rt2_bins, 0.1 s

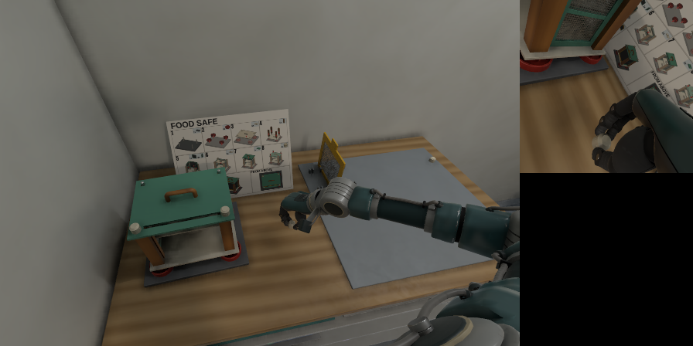R 465 -307 89, 0 0 -100, 93 36 0, 13, tips 15 31 124, 24 59 125, 6 61 126, -10 43 56, -22 42 51. Base. Head -26 45. Camera 126 -39 721, 64 -31 -70, -43 -90 0

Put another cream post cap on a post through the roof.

0 128 128 128 128 128 128 255 128 128 128 128 128 128 128 128 128 128 128 128 128 128 128 131 138 127 128 128
